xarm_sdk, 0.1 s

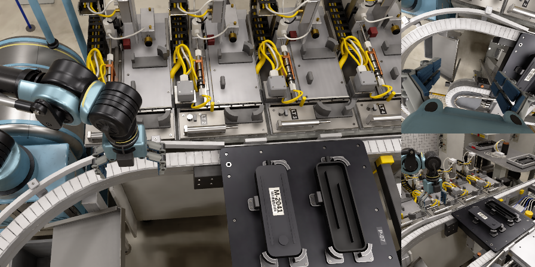R 483 506 1127, 4 0 -100, 0 100 0, 120. Camera 864 614 2019, -46 6 -89, 8 100 2
arm.set_servo_cartesian([483.2, 506.2, 1126.8, -179.7, 2.2, 180.0])
arm.set_gripper_position(849)

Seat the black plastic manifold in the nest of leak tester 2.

arm.set_servo_cartesian([496.5, 554.6, 1109.1, -179.9, 3.7, 180.0])
